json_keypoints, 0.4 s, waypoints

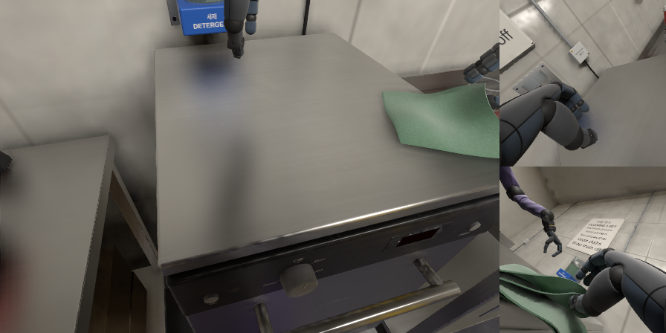R 473 -434 1167, 56 67 -50, 32 37 87, 28, tips 17 18 106, 26 61 107, 7 61 107. L 589 -111 1228, 28 -13 -95, -86 40 -31, 31, tips 17 -17 106, 26 -64 107, 7 -64 107. Head -15 44. Camera 215 -23 1352, 69 -19 -70, -26 -97 0
{"right": {"points": [406.3, -514.2, 1226.2, 465.4, -443.2, 1146.0, 480.9, -425.3, 1187.6], "thumb": [16.7, 17.9, 105.7], "index": [26.3, 61.4, 106.7], "middle": [7.2, 61.4, 106.7]}, "left": {"points": [556.1, -94.8, 1342.5, 567.3, -100.6, 1220.4, 611.7, -121.3, 1236.3], "thumb": [16.8, -16.8, 106.0], "index": [26.3, -63.9, 106.6], "middle": [7.2, -63.9, 106.6]}, "head": [-0.261, 0.767]}

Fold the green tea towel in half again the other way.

{"right": {"points": [406.5, -515.0, 1220.5, 467.9, -441.4, 1146.4, 478.9, -428.7, 1175.8], "thumb": [16.7, 25.1, 105.8], "index": [26.3, 53.3, 106.7], "middle": [7.2, 53.3, 106.7]}, "left": {"points": [556.1, -94.8, 1342.5, 567.3, -100.7, 1220.4, 611.6, -121.3, 1236.3], "thumb": [16.9, -16.8, 106.0], "index": [26.3, -64.4, 107.0], "middle": [7.2, -64.4, 107.0]}, "head": [-0.263, 0.765]}
